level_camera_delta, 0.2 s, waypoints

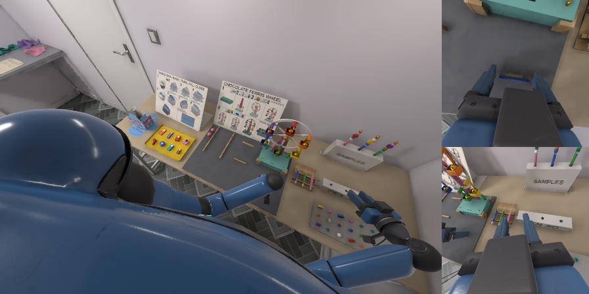R 550 605 163, 9 53 84, 99 0 -11, 33. L 251 788 277, 16 94 30, 89 0 -46, 80. Base. Camera 823, 0 84 55, 100 0 0

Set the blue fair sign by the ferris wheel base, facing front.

L500499500500500500478 B500500500
